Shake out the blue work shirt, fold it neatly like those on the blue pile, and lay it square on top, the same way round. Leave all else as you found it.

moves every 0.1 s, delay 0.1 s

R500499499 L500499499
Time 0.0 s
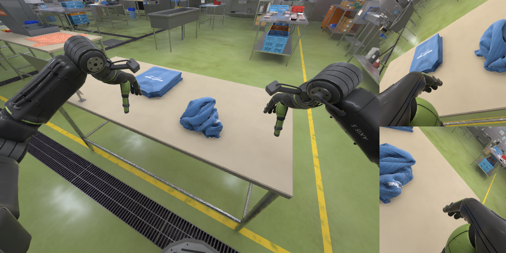C544 R573586342500600499514501599096t515488623i521606624m504606625r487607622l472604602e616574270 L446579365500600500487500401096t515512623i521394624m504394625r487393622l472396602e391565298 E507544

E507510
E523533
E540559
E549572
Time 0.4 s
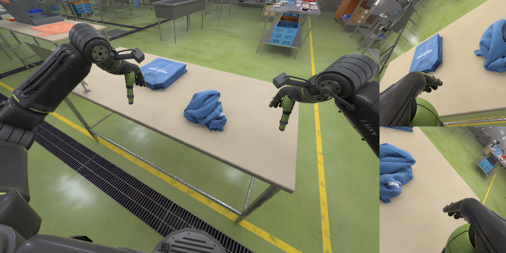C549 R578584339500600499519501598096t515488623i521606624m504606625r487607622l472604602e618572265 L453577369500600500481500402096t515512623i521394624m504394625r487393622l472396602e395564304 E510548

E542562
hold
hold
hold
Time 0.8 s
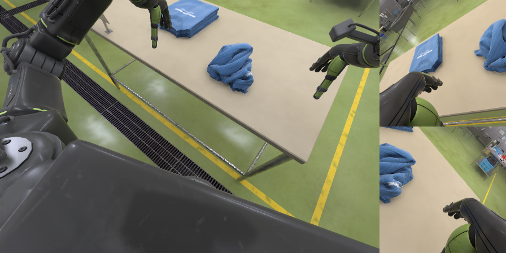C563 R595579328500600499535501594096t515488623i521606624m504606625r487607622l472604602e623567248 L477573378500600499466500406096t515512623i521394624m504394625r487393622l472396602e408559324 E520562

hold
hold
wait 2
B502502497
B508510486
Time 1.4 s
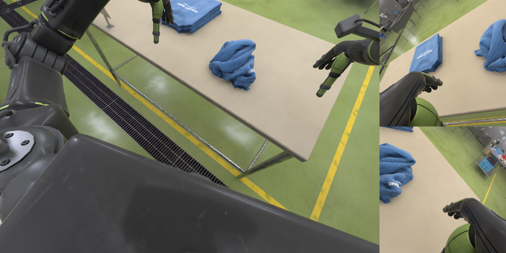C563 R596579327500600499535501593096t515488623i521606624m504606625r487607622l472604602e623567248 L478572378500600500465500406096t515512623i521394624m504394625r487393622l472396602e409559324 E520563

B517521470
B525532455
B532539444
B536544437
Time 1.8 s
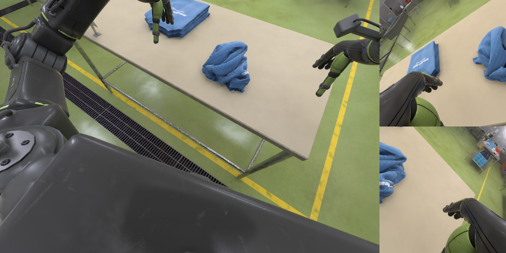C563 R595579328499600499535501593096t515488623i521606624m504606625r487607622l472604602e623567250 L477572379500600500465500406096t515512623i521394624m504394625r487393622l472396602e408559321 E520563

B537544437
B535542440
B529535448
B522527460
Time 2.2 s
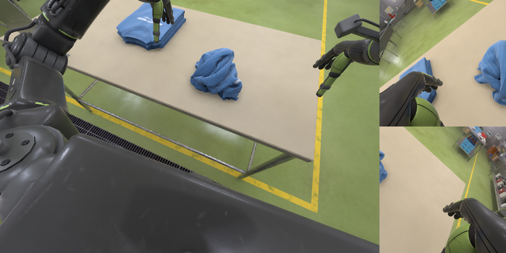C564 R596579327500600499535501593096t515488623i521606624m504606625r487607622l472604602e624567247 L478573378500600499465499406096t515512623i521394624m504394625r487393622l472396602e410559320 E520563

B514517476
hold
hold
hold
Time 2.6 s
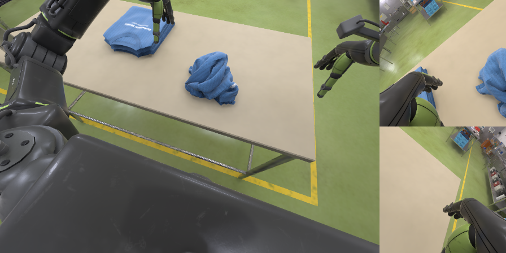C564 R596579326500600499535501594096t515488623i521606624m504606625r487607622l472604602e624567246 L478573377500600499465499406096t515512623i521394624m504394625r487393622l472396602e410559323 E520563

hold
hold
hold
hold
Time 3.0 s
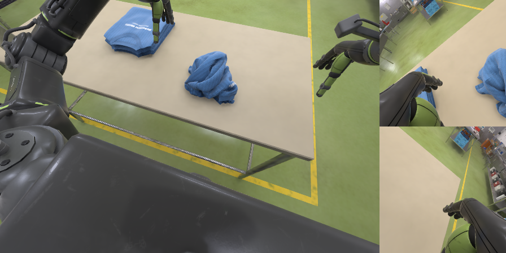C563 R596579327500600499536501593096t515488623i521606624m504606625r487607622l472604602e623567248 L478572378500600499465500406096t515512623i521394624m504394625r487393622l472396602e409559324 E520563

hold
hold
hold
E497496
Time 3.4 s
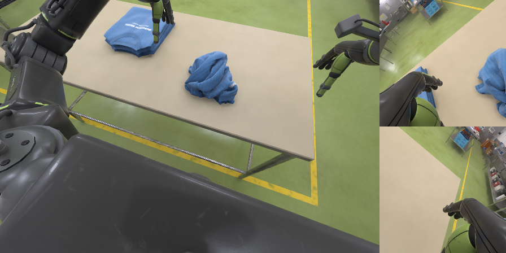C563 R596579327500600499535501593096t515488623i521606624m504606625r487607622l472604602e623567248 L478572378500600500465500406096t515512623i521394624m504394625r487393622l472396602e409559324 E520563

E482478
E461453
E446435
E448438
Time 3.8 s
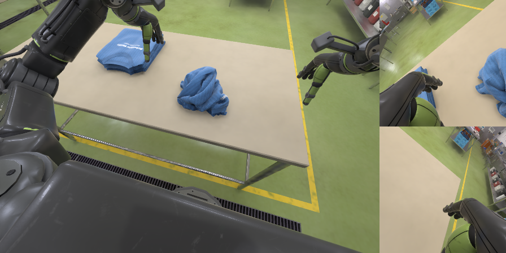C557 R586581334500600499526501596096t515488623i521606624m504606625r487607622l472604602e621569258 L464575374500600499474500403096t515512623i521394624m504394625r487393622l472396602e401561313 E514556

E466459
hold
hold
hold
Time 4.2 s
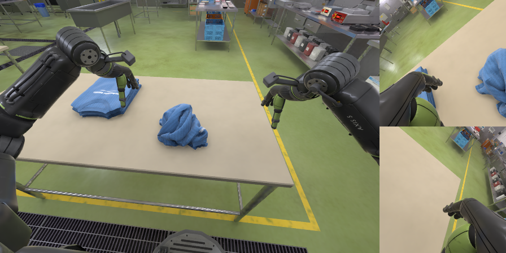C546 R570585344500600499512501599096t515488623i521606624m504606625r487607622l472604602e615573273 L443578365500600500489500401096t515512623i521394624m504394625r487393622l472396602e390565296 E506546

hold
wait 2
R490499498501498500500t500502500i500499500r500498500l500499501
R478500498502495500500t500507502i500496501m500498500r500494500l500496502
R466503498502492500500t500505501i500495501m500495500r500495500l500497502
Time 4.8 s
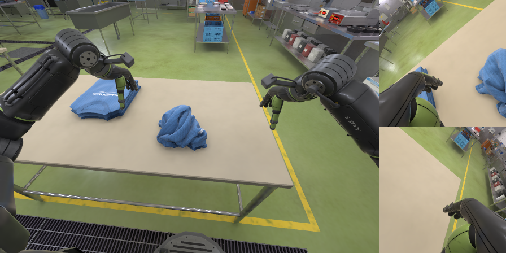C546 R568585344500600499510501599096t515489623i521605624m504606625r487606622l472604602e615573274 L443578364500600500489500401096t515512623i521394624m504394625r487393622l472396602e389565295 E506546

R460506497503490500500t500507501i500493501m500495500r500495500
R458509497503489500500m500495500r500495500
R459512498503489501500t500504500i500495500m500495500r500495500l501494503
R461514500504489501500t500503500i500496500m500495500r500495500l500497502e483515510
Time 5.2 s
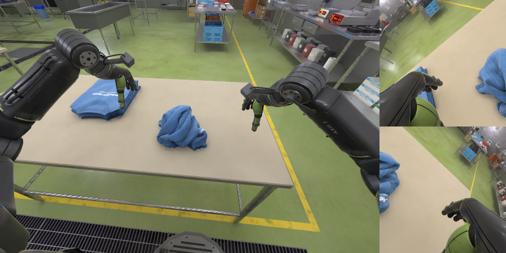C546 R552588344500600503496497600087t515497625i521597626m504601625r488599622l472601604e609576279 L443578364500600500489500401096t515512623i521394624m504394625r487393622l472396602e390565295 E506546

R464516500504489501500t500504500i500496500m500490500r500495500l500493503
R467518500503489500500t500504500i500496500m500495500r500495500
R469518501503490500500t500504500i500496500m500495500r500495500l500495502
R471521502503491501500t500504500i500496500m500495500r500495500l500497501
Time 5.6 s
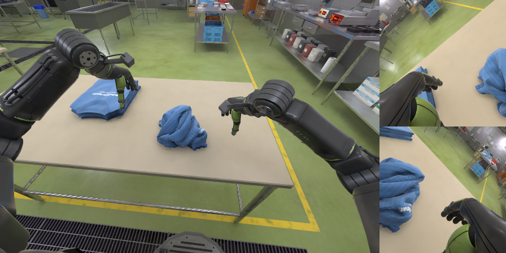C546 R535595344498600508479492597076t515501625i521592626m504592625r488593622l473592608e602581283 L443578364500600500489500401096t515512623i521394624m504394625r487393622l472396602e390565295 E506546

R473524503503492501500i500496500r500495500l500496500
R476529504502492501500t500503500i500496500m500495500r500495500l500497500
R479532505502492501500t500503500i500496500m500495500r500496500l500499499e488519497
R484528504502494501500t500504500i500496500r500497500
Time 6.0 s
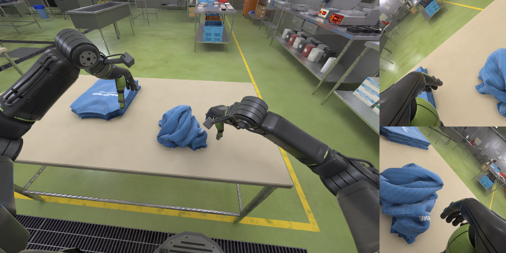C546 R523606347496599511467488594067t515505625i521587626m504587625r488586622l473584610e597587285 L443578364500600500489500401096t515512623i521394624m504394625r487393622l472396602e390565295 E506546

R490520503501496501500
R495510501t500504500l499508498
Rt500505500i500497500m500498500r500494500
Rt500502500i500499500m500499500r499500500l499503499
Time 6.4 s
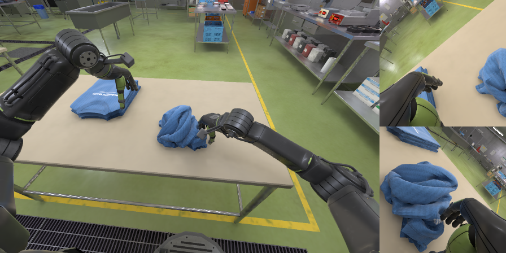C546 R517616348495599512461487591059t515509625i521583626m504583625r488584622l474584611e594592284 L443578364500600500489500401096t515512623i521394624m504394625r487393622l472396602e390565295 E506546

Rt500505500i500497500m500498500r500494500l500490500
Rt500499500i500501500m500501500r500503500l500496500
hold
hold
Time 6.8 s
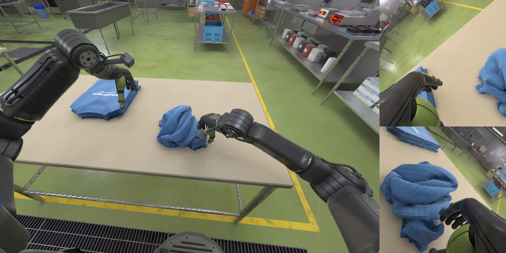C546 R517616348495599512461486591053t515513625i521581626m504582625r487579622l473581610e594592284 L443578364500600500489500401096t515512623i521394624m504394625r487393622l472396602e390565295 E506546

R502498498
hold
R501498499
hold
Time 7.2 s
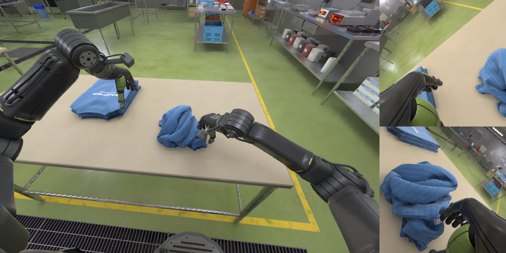C546 R518616348495599512461486591057t515511625i521583626m504583625r487583622l473585609e594592283 L443578364500600500489500401096t515512623i521394624m504394625r487393622l472396602e390565295 E506546

hold
R499503499
R497508499
R496513499
R497517500
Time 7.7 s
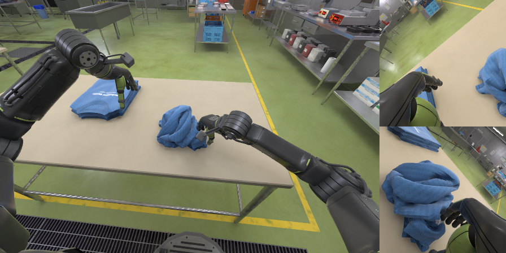C546 R517618348495599512461487591057t515511625i521583626m504583625r487583622l473585609e594593283 L443578364500600500489500401096t515512623i521394624m504394625r487393622l472396602e390565295 E506546

R498519499
R499518499
R500514499
R501511499
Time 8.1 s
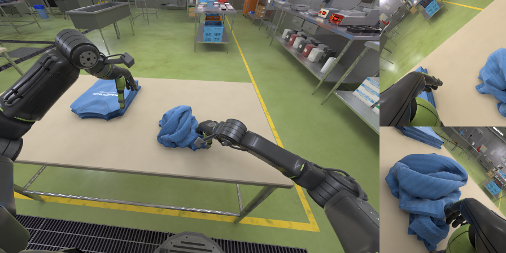C546 R516626348495599512461487591057t515511625i521583626m504583625r487583622l473585609e593596282 L443578364500600500489500401096t515512623i521394624m504394625r487393622l472396602e390565295 E506546

R501505499
hold
hold
Rt500502500i500499500m500499500r500494500l500495500
R501500499t500509499i500495499m500497499
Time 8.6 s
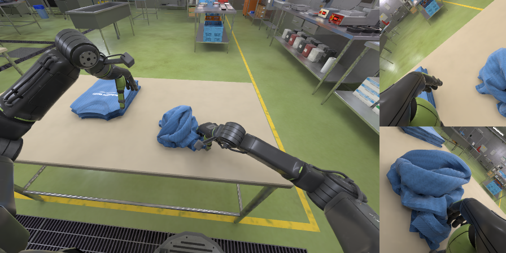C546 R516629348494599512461486591057t515511625i521583626m504583625r487583622l473585609e593598281 L443578364500600500489500401096t515512623i521394624m504394625r487393622l472396602e390565295 E506546

Rt500502500i500499500m500499500l500496500
Rt500511499i500494500m500496500r500497500l500497500
Rt500499500i500499500m500499500
Rt500507499i500495500m500498500r500498500l500498500
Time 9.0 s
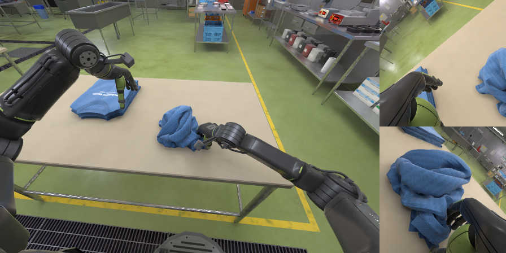C546 R516629348494599512461486591046t515519624i521579625m504580625r488577622l473579609e593598281 L443578364500600500489500401096t515512623i521394624m504394625r487393622l472396602e390565295 E506546

R501500499t501512498i500492499m500496499r500497500l500497500
Rt501512498
Rt501515497i500490499m500494500r500496500l500496500
Rt501512497i500491499m500494500r500496500l500496500
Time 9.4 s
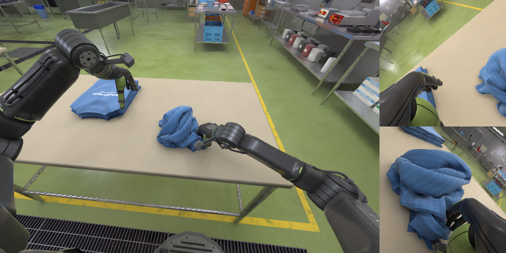C546 R516629348494599512461486591030t516529622i521573625m504576624r488574622l473576609e593598281 L443578364500600500489500401096t515512623i521394624m504394625r487393622l472396602e390565295 E506546

Rt501515495i500489498m500493499r500496500l500496500
R500500499t500510497m500494499r500495500l500495500
Rt500510497i500491498m500494499r500495500l500495500
hold
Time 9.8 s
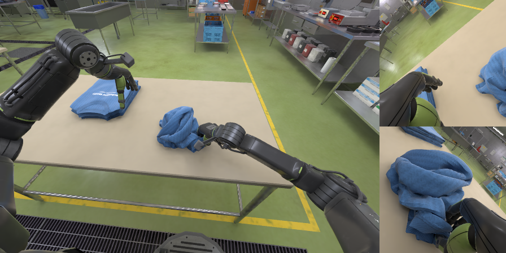C546 R516629349494599512461486591012t516540620i521566624m504568624r488568622l472570609e593598281 L443578364500600500489500401096t515512623i521394624m504394625r487393622l472396602e390565295 E506546

R501500499t501509497i500491498m500496499r500497500l500497500
Rt501514495i499488497m500494499r500498500
Rr500498500l500498500
Rt502517493i499486496m500494499r500497500l500497500
Rt502517492i500485495m500493498
R501500499t502518492i500484495r500497500l500497500
Rm501493498
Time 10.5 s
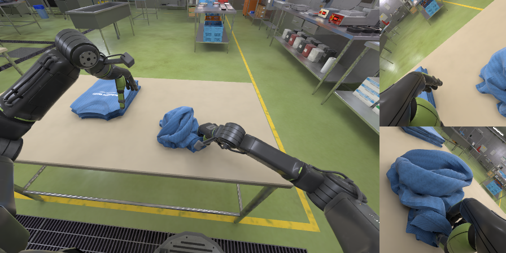C546 R516629349494599513461486591006t517543620i521564624m504564624r488562622l472564609e593598281 L443578364500600500489500401096t515512623i521394624m504394625r487393622l472396602e390565295 E506546

hold
Rt502518492i499483495m501492498r500499500l500499500
Rt502518491r500499500
Rt502519491i499482494m500492497r500498500l500499500
Rm500492497l500498500
Ri500482494
hold
Rr500499500
R501496499501500500500t502520490m500492497
R501486500502500501500
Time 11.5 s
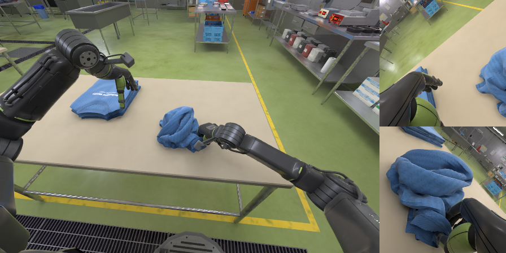C546 R516629349494599513461486591005t517543621i521564625m504563625r488559622l472560609e593598281 L443578364500600500489500401096t515512623i521394624m504394625r487393622l472396602e390565295 E506546

R501472501503500501500i499482494e501494505
R501458502504500502500i499481494e501488508
R501449502504500502500m501492497e502483511
R502446504505500502500r500499500e501480513
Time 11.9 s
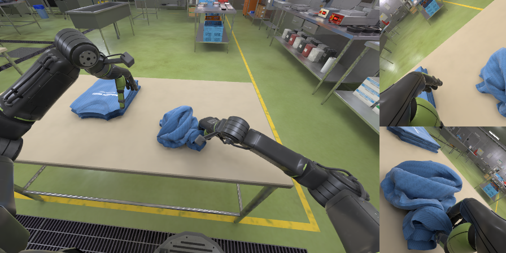C546 R516618349493598517461482590004t517544620i520564625m504563625r488558622l472560609e593595282 L443578364500600499489500401096t515512623i521394624m504394625r487393622l472396602e390565295 E506546

R502447504505500502500t502520490m501492497l500499500e499480513
R502448504506500503500i500481493
R501448505508501504500m500491497
R501448507509502504500
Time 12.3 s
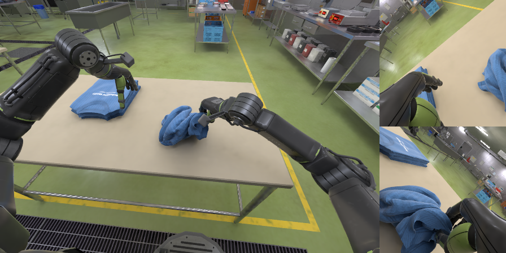C546 R516595352489596525462473588004t517544620i521564626m504563625r488557622l472559609e594586287 L443578364500600500489500401096t515512623i521394624m504394625r487393622l472396602e390565295 E506546

R501447508509501504500
R501448509510501504500t501520490i498480493r500499500e495482510
R500448511510502504500e493483510
R500449511510502504500e493481510
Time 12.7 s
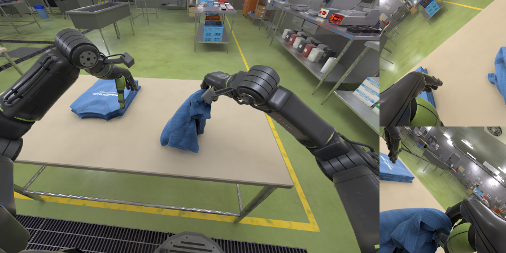C546 R516572357485591538466459585004t517544620i522564626m504563626r488557622l472559609e593577292 L443578364500600500489500401096t515512623i521394624m504394625r487393622l472396602e390565295 E506546

R500449511510502504500l500499500e492479510
R501449510510502504500e492480509
R501448509510501504500e492480508
R500449508510501504500e493479507
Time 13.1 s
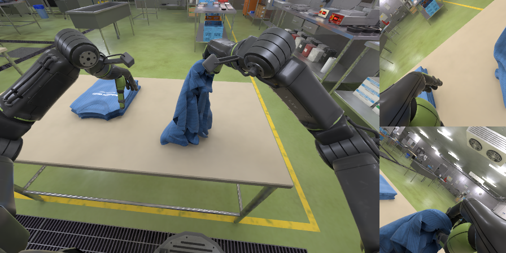C546 R516550363482584551471446579004t517545620i520564626m504563626r488556622l472558609e590568296 L443578364500600500489500401096t515512623i521394624m504394625r487393622l472396602e390565295 E506546

R500449506510502504500t502520490e491479507
R501448503510502504500e491479506
R501448500511502504500e491479505
R501448498511502504500
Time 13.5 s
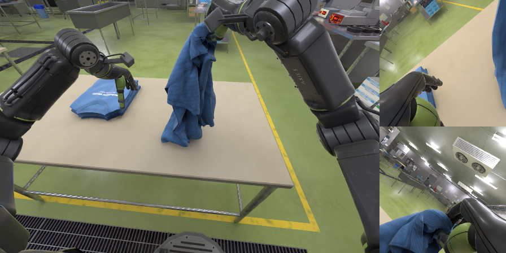C546 R516527366479575563476433570004t517545620i520564626m504563626r488556622l472558609e586558299 L443578364500600500489500401096t515512623i521394624m504394625r487393622l472396602e390565295 E506546

R501448498511502504500
R502449497510502504500m501490495
R501449497510502503500e490479502
R501448497511502503500
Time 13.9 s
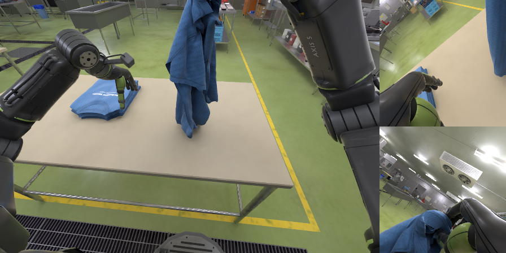C546 R515505367477563574481422560004t516545620i520564626m504563626r488556622l472558609e583548301 L443578364500600500489500401096t515512623i521394624m504394625r487393622l472396602e390565295 E506546

R501449497511502503500e495471497
R502448497511502504500e497469495
R502448497511502504500
R501448497511502504500
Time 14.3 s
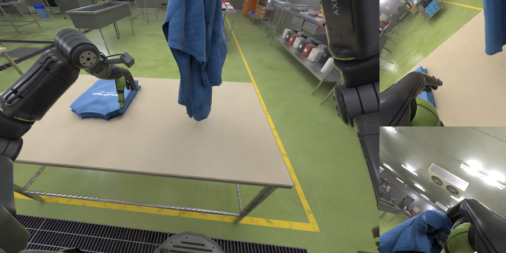C546 R516482367477550584486413548003t516545620i521564626m504564626r488556622l472558609e580535300 L443578364500600500489500401096t515512623i521394624m504394625r487393622l472396602e390565295 E506546

R501452497510502503500e493471492
R501462497508502502500e497475491
R502475497506501502500e500484493
R502488498t502519491
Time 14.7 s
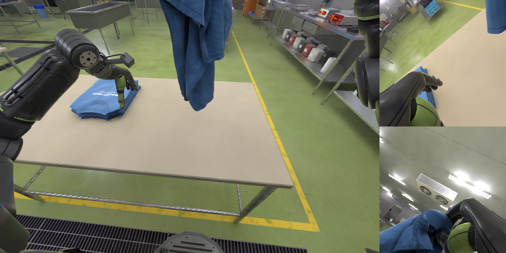C546 R515461367478537590491407536003t516546620i521564626m504564626r488556622l472558609e577523297 L443578364500600499489500401096t515512623i521394624m504394625r487393622l472396602e390565295 E506546

hold
hold
R501499498
hold
